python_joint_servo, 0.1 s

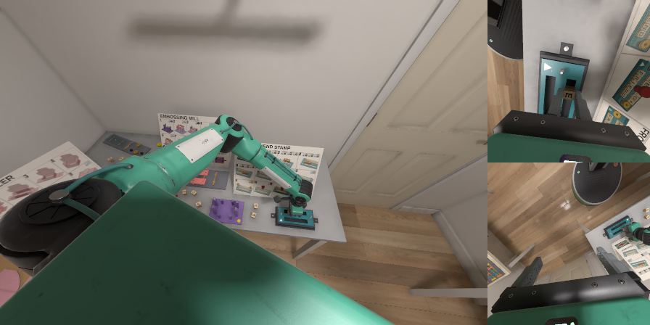R joints 49 77 -25 126 -82 115 -134, 406 -412 494, 0 0 -100, 0 100 0, 110. L joints 71 7 -120 80 74 -56 15, 504 -19 41, 0 0 -100, 93 37 0, 23. Torso joints 837. Base. Head 29 52. Camera 121 34 821, 54 30 -78, 48 -88 0
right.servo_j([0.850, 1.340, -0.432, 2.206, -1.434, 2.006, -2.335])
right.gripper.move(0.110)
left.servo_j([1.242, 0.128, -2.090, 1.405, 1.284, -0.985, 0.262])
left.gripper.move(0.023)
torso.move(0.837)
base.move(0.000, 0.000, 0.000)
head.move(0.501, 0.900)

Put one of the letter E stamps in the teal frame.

right.servo_j([0.852, 1.339, -0.432, 2.205, -1.434, 2.008, -2.335])
left.servo_j([1.241, 0.125, -2.090, 1.402, 1.284, -0.985, 0.262])
left.gripper.move(0.038)
